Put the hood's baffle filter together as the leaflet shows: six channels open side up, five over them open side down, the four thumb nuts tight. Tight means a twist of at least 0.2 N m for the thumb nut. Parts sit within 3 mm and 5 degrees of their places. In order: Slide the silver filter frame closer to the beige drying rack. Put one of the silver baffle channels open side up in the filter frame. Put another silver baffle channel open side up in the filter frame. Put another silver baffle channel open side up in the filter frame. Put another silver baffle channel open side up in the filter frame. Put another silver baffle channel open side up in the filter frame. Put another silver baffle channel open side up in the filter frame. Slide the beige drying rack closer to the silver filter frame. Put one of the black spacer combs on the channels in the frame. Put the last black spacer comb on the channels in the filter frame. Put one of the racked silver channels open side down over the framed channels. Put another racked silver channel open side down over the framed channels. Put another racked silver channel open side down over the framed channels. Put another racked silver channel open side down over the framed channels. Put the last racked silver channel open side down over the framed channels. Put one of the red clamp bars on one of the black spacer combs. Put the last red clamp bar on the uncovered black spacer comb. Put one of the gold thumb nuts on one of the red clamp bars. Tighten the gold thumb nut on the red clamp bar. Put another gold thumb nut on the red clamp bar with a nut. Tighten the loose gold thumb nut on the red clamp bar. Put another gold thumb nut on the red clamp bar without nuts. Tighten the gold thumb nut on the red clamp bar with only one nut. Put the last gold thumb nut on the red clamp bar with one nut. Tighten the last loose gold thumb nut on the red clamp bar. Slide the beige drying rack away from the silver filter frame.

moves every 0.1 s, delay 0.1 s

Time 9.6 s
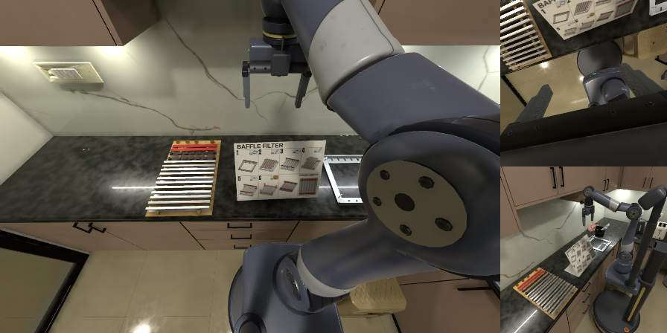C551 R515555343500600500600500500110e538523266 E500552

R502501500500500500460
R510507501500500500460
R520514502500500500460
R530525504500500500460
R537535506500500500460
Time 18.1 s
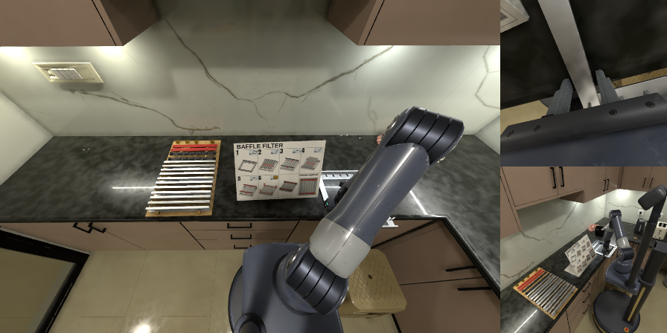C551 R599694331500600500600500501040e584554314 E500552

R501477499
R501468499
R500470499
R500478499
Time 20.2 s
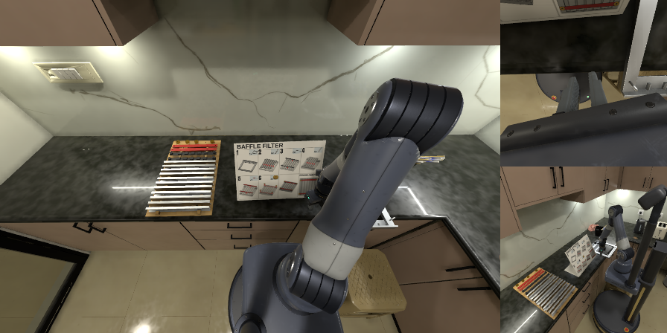C551 R569674332500600500595500530019e559537305 E500552

R446496501500485501500
R445497500500485501500
R445498501500485501500
R446499504500485501500
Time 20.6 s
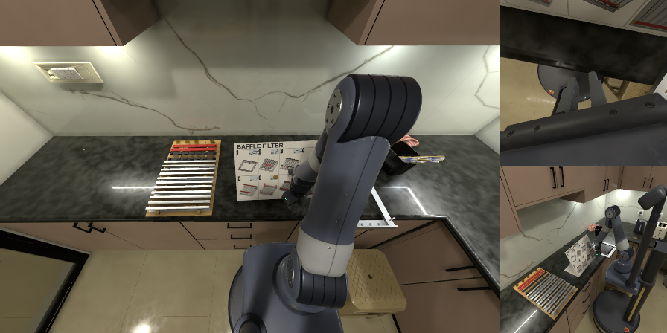C551 R545673333500600500586500551019e545535306 E500552

R445500503500484501500
R445500501500484501500
R444500501500485501500
R444499501500485501500
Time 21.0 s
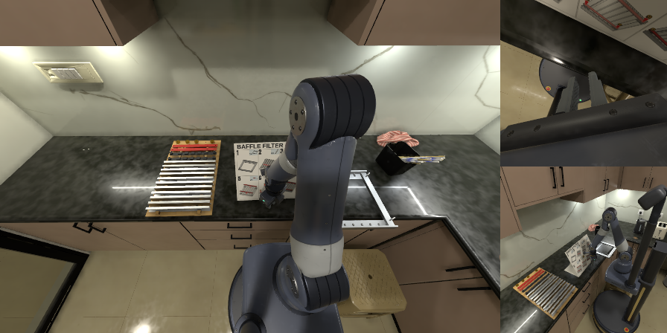C551 R524673334501600500574500568019e530535305 E500552

R446500502500485501500
R445501502500485501500
R445502502500485501500
R445502501500485501500
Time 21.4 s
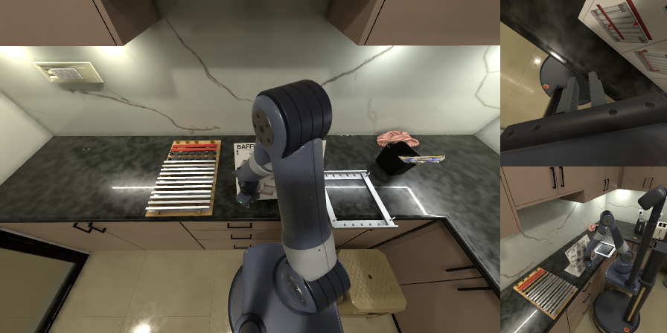C551 R500673335501600500556499583019e516537304 E500552

R445502501500485501500
R446502502500484501500
R448502502500484501500
R447503502500485500500
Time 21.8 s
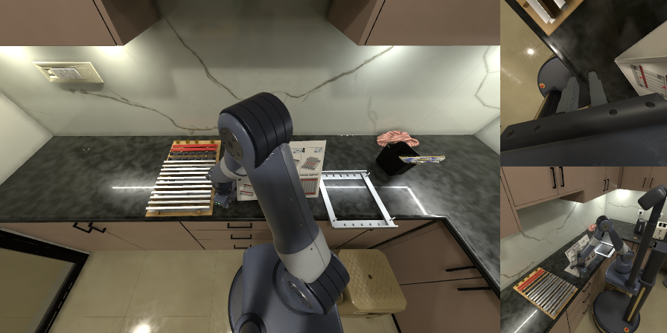C551 R473674335500600500533500595019e503542303 E500552

R446504501500485500500
R446506501500485501500
R448507501500486501500
R453507500500487501500
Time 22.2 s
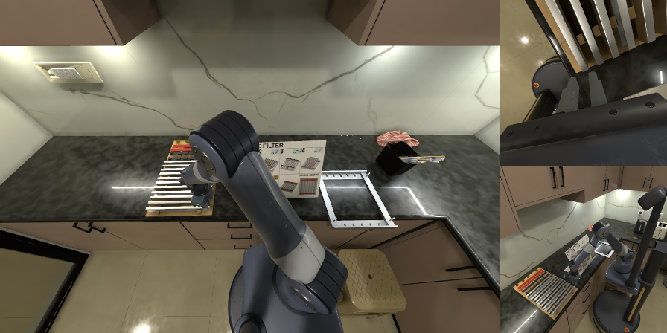C551 R452676336501600500513500599019e491550303 E500552

R466506500500490501500
R479505500500494501500
R491503500
R498500500
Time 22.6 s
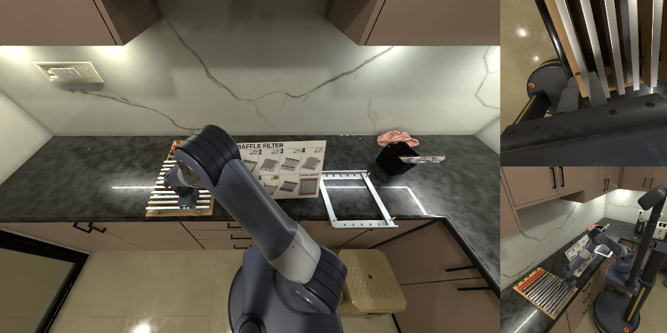C551 R436679336500600500498500600019e482557303 E500552

hold
R501499500500500500500
hold
R501501499
R501509500
R502516501
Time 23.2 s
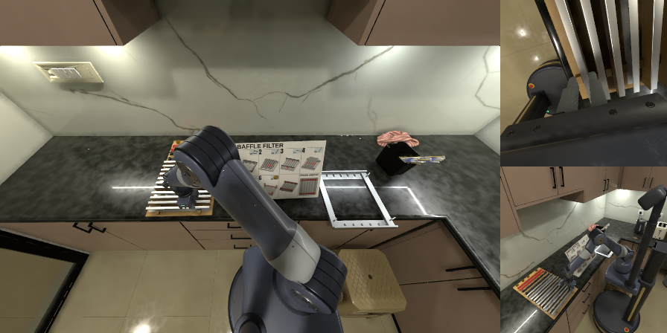C551 R435680336500600500497500600019e482558303 E500552

R502518501
R501515500
R501508499
hold
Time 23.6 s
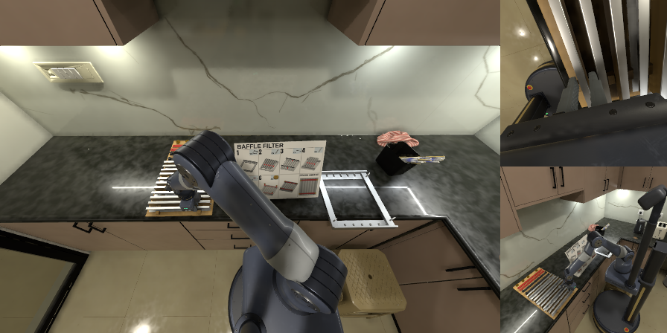C551 R436688336500600500497500600019e479562305 E500552

hold
R501499499500500500481
hold
hold
hold
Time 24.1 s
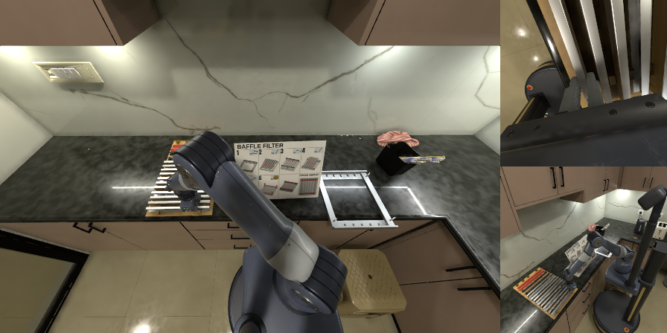C551 R436688336500600500497500600013e479563305 E500552

hold
R501494500
R501487500
R501479501
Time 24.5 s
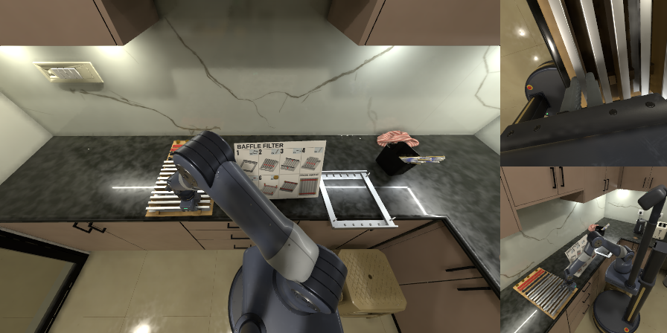C551 R436687336500600500497500600011e479562305 E500552

R501475501
R501479500
R501487499
R500493499
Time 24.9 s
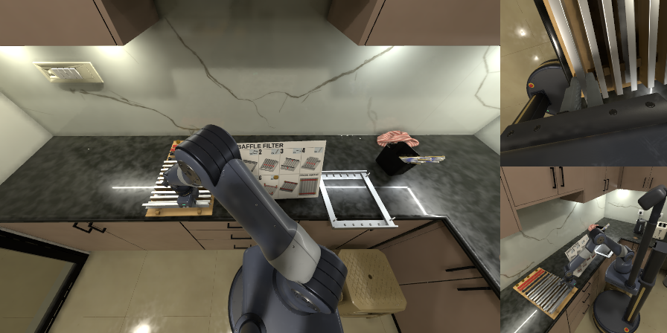C551 R436678337500600500497500600011e482557303 E500552

hold
hold
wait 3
R502499499
hold
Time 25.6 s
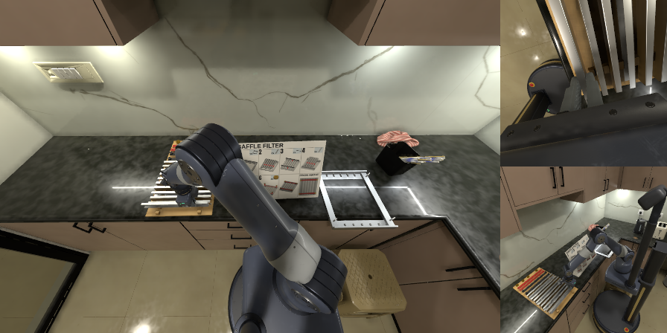C551 R436676336500600500497500600011e483556302 E500552

hold
hold
R511495496
R523491492
R537486488499501501500
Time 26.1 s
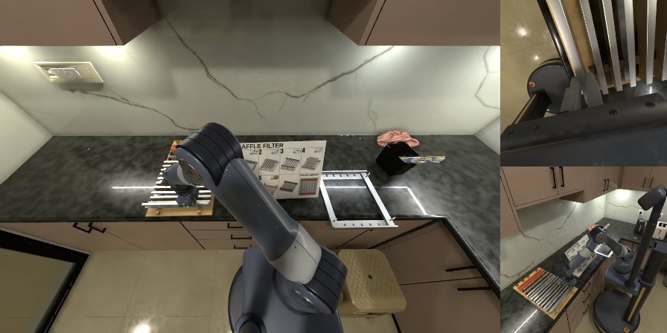C551 R438676336500600500497500600011e484555302 E500552

R546483486499503500500
R551481487499504500500
R551482488498504500500
R551482489497505500500
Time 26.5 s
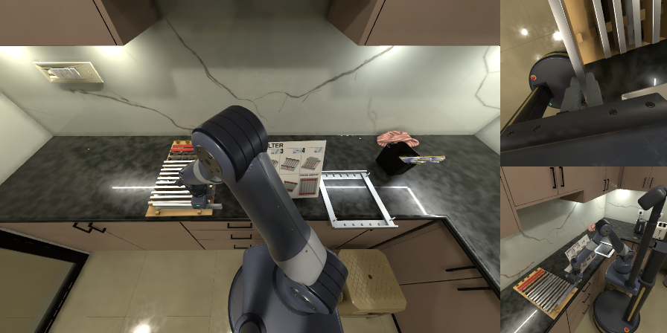C551 R456669331500600499501501600011e496543298 E500552

R550482491497506500500
R549481493496507500500
R549480494495509500500
R549479495495510500500
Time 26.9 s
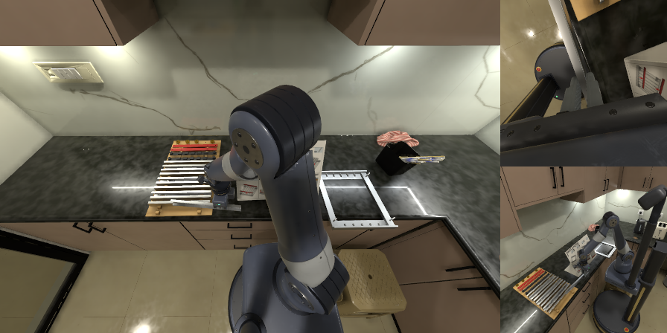C551 R477661327499600494510506599011e511534294 E500552

R550479494494511500500
R549478494494512501500
R549476495493513501500
R548475496493514502500
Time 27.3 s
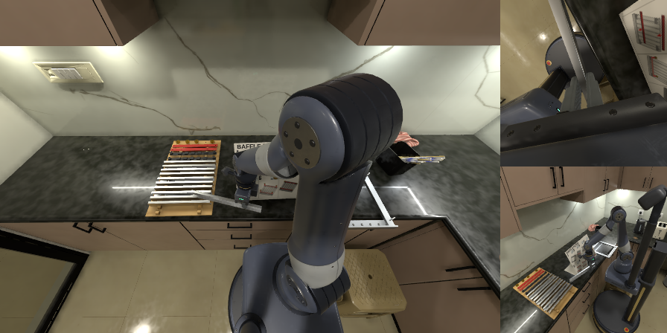C551 R499652324496599487526514596011e526528286 E500552

R547476496493515503500
R548477495492515503500
R548477495492516503500
R548476495492516504500
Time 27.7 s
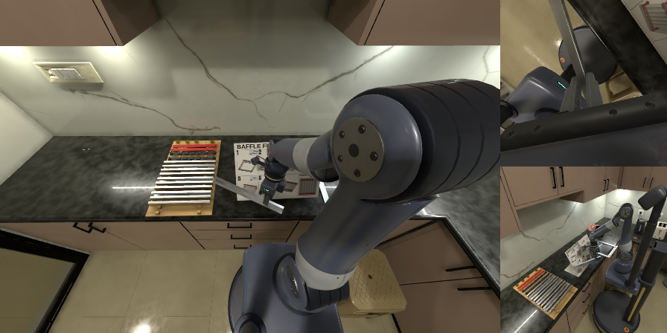C551 R517643323488597479543524587011e537525278 E500552

R547476494492516504500
R548476494492516505500
R548476494493516506500
R548478493493516506500
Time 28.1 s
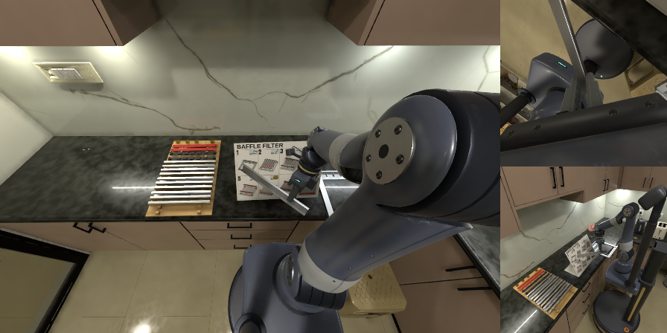C551 R540632320473592472562539568011e542524273 E500552

R548479491493516506500
R548481490494515507500
R549483489495515508500
R549486489495515508500
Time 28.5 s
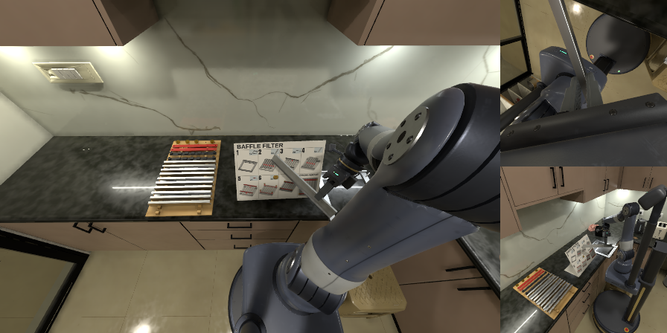C551 R560623316457586472571551548011e548524274 E500552

R551489488495515508500
R551495489495515509500
R551501491496514509500
R551510495497514509500
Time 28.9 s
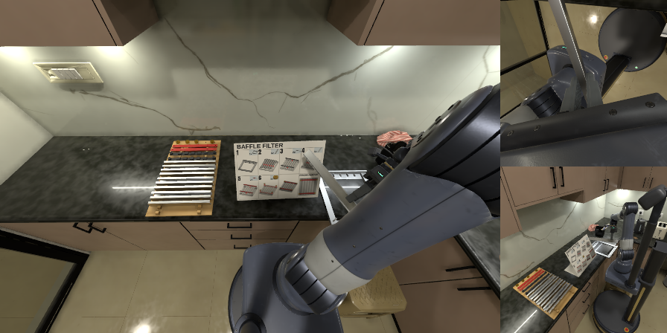C551 R582618311440577479573563527011e561527279 E500552

R548520498497513509500
R541531504498511508500
R533539509499510507500
R523544514499508506500
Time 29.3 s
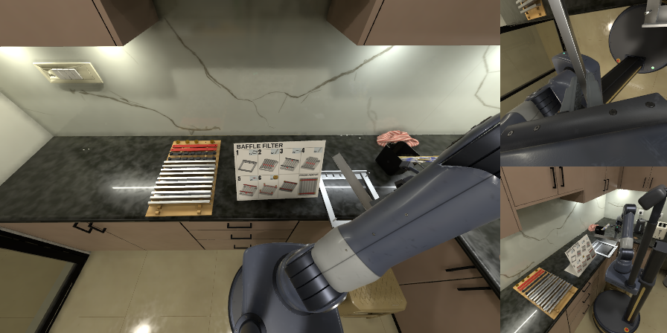C551 R602626310427568489567574511011e583538285 E500552

R515547518499506505500
R509549521500504504500
R504549521500503503500
R500549523500503502500
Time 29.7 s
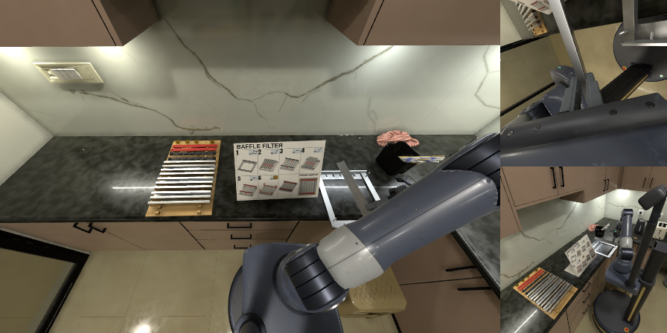C551 R609646317421561495561579503011e600553292 E500552

R497549524501502502500
R496546523501502502500
R495541522
R495529516
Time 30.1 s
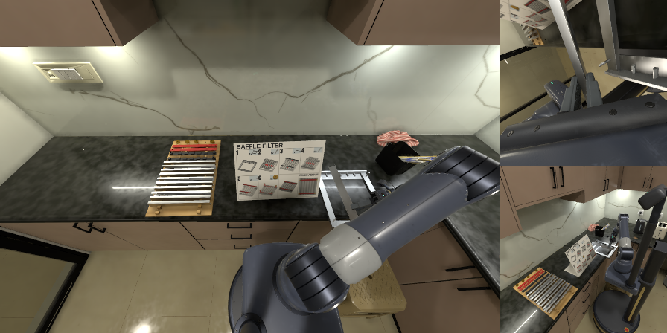C551 R609667327418558497558582501011e608570301 E500552

R496517510500500500500
R498508504
R499502501
hold
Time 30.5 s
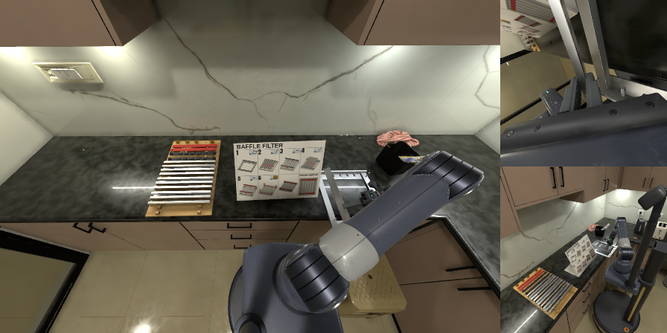C551 R607677332418557497557582501011e610577305 E500552

hold
hold
hold
R498499499501500500500
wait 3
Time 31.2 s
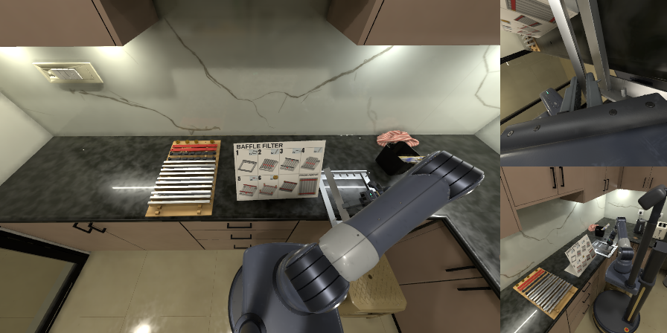C551 R607677332418557498557582501011e610577305 E500552

R500506500
R500513500
R500521499
R501524499500501500500
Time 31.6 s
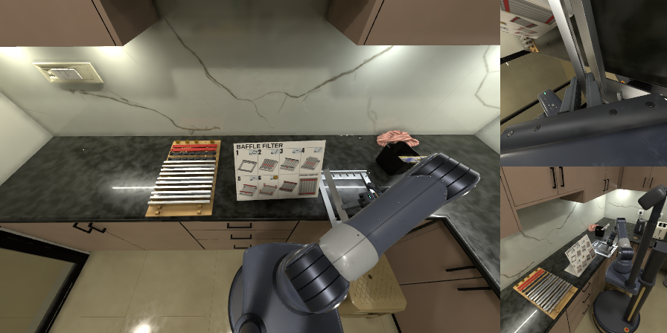C551 R607680332418557498557582501011e611579306 E500552

R500523499
R500517499
R500509500
hold
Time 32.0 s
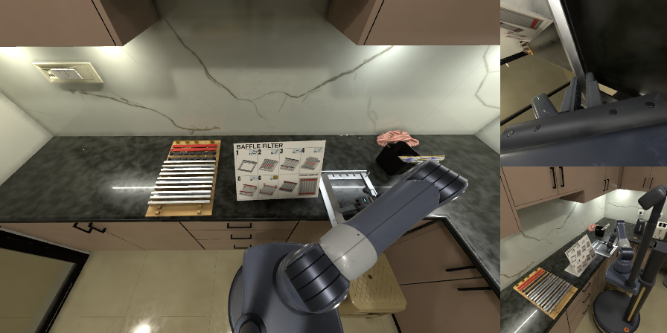C551 R607690332418557498557582501011e613587307 E500552

hold
R499499499500500500514
R499499499500500500510
hold
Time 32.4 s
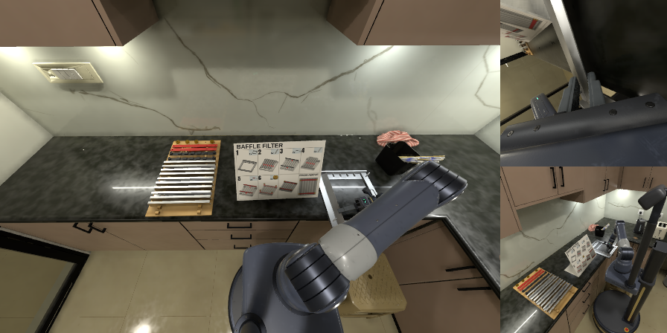C551 R607690332418557499557582501016e613588307 E500552

hold
R499500500500500499500
R498502500500500493500
R497503500500500487500
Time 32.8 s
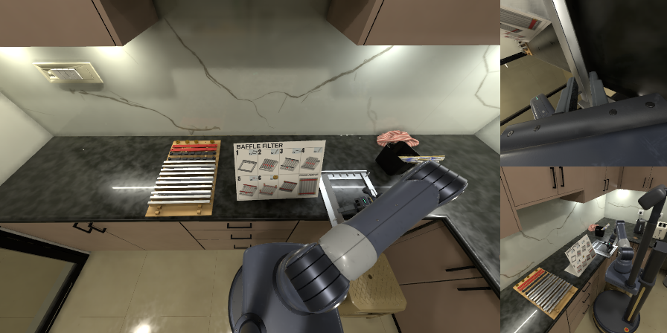C551 R607690332418558499558582501021e613587307 E500552

R499502500500500487500
R503501500500500492500
R506498500
R508495499500500499500
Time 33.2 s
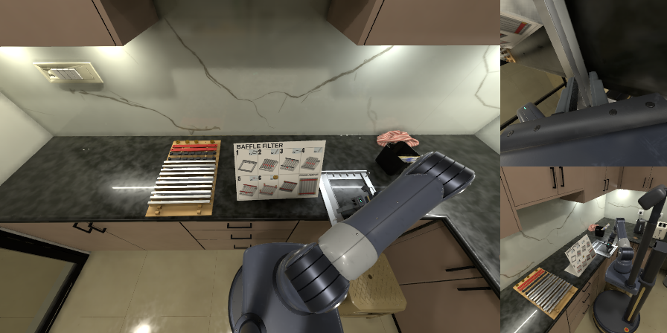C551 R608691332429570499570571501021e610580308 E500552

R506488499
R502482499
R495486499
R489495499
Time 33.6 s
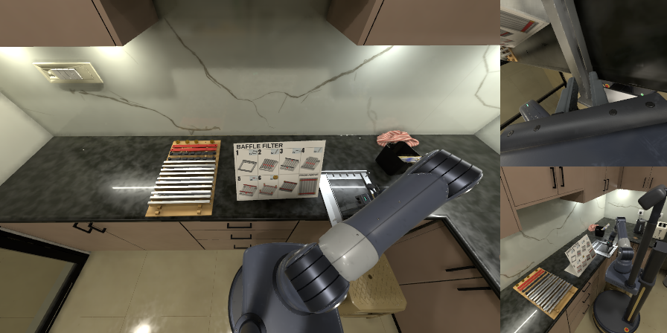C551 R610686332429571499571571501021e609577306 E500552

R491499500
hold
hold
R499505499
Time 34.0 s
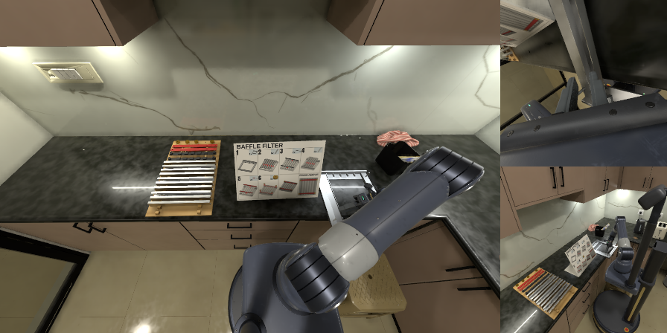C551 R607685332429571499571571501021e608575306 E500552

R498509499
R498507500
R499501500
R502493499500499499500
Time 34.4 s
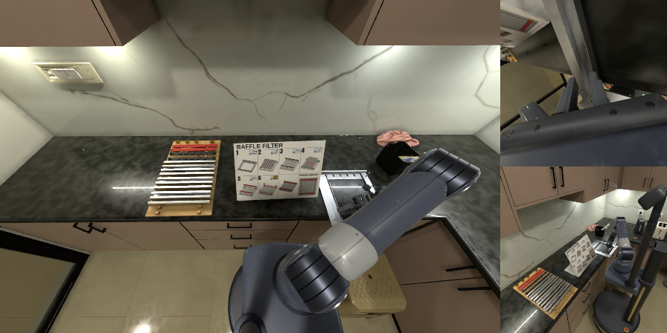C551 R607688332429571499571571501021e609577307 E500552

R506487497499498498500
R509480496497498497500
R511476495497497497500
R509480496498497497500
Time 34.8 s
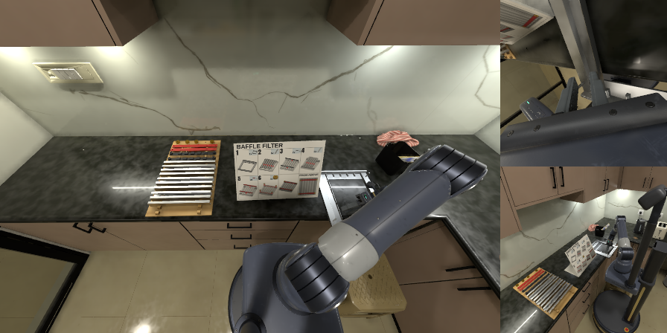C551 R609683331431572496572569501021e607573306 E500552

R505488498
R502494499
R500497499499500500500
R500499500
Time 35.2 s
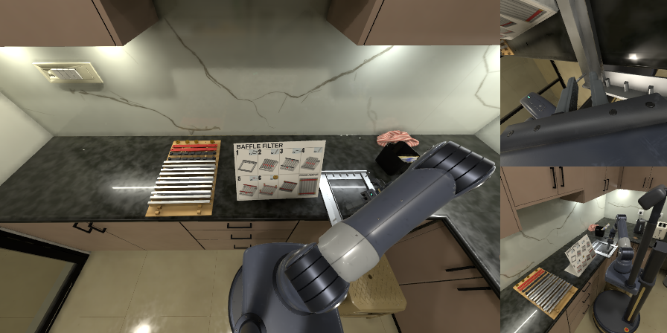C551 R612677330433574492574567501021e605569305 E500552

hold
R498500500500499499503
R488499500501498498500
R477497500501496495496
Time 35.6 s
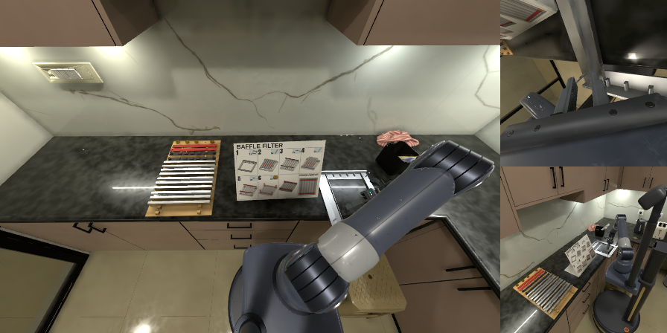C551 R611677330434575491575566502024e605569305 E500552

R464494501501494492500
R454492502502491490500
R449493503503490489500
R448495503503489489500
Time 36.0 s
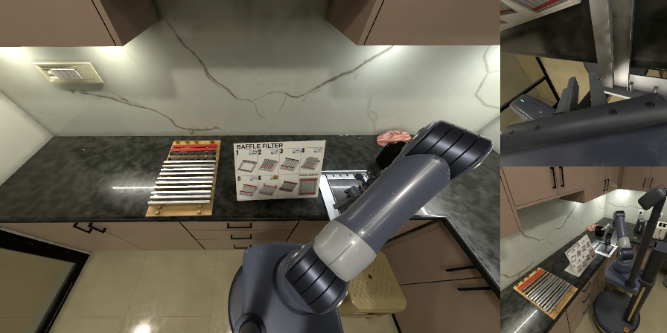C551 R595674331445583487582556512020e594558307 E500552

R448495503503489489500
R448495504504488489500
R449496504505488490500
R449497504505487491500
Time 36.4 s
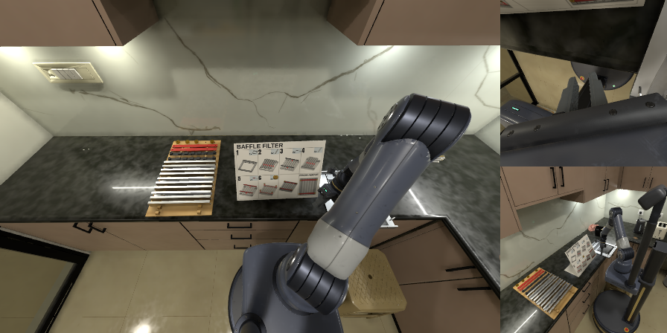C551 R572673333463591483586541529020e575546310 E500552

R449497504505487491500
R448497504505487492500
R448496504506486493500
R449496505506486493500
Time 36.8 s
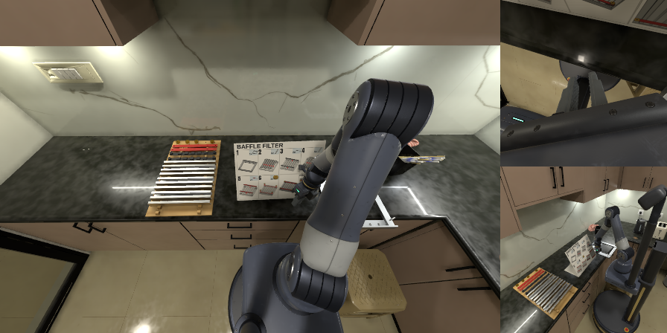C551 R550672335479597485583526549020e555539310 E500552

R449496506505486494500
R449496506505486496500
R449496506505486497500
R449496505505486497500
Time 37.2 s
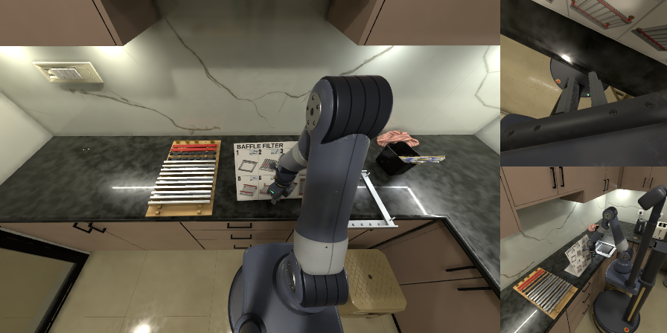C551 R527670337491599490572514568020e537536308 E500552

R448496507505485497500
R447497507504485498500
R448498507503485499500
R448499507503484499500
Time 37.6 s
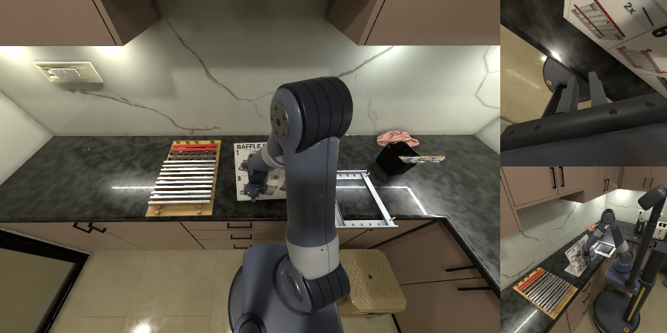C551 R504669340497600495555506583020e523536305 E500552

R448500509503484499500
R449501510502484500500
R448503511502485500500
R448506511501485500500
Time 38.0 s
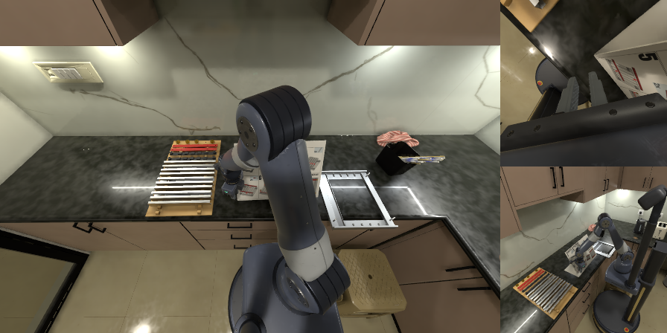C551 R481669344500600499533501594020e510540305 E500552

R449508513501486501500
R448509515501486501500
R450510516500488501500
R451512517500489501500
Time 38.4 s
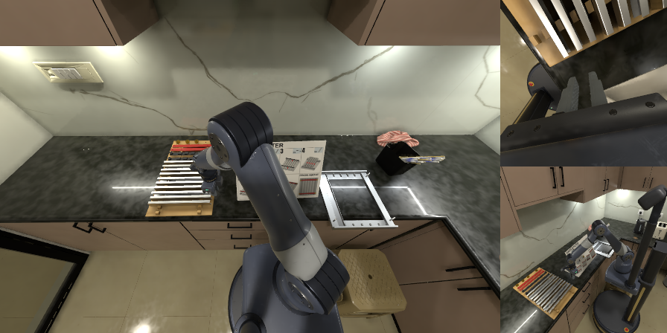C551 R457673350501600500512500599020e497549309 E500552

R454512516500491501500
R459511515501493501500
R470508511501495501500
R482505506500497500500
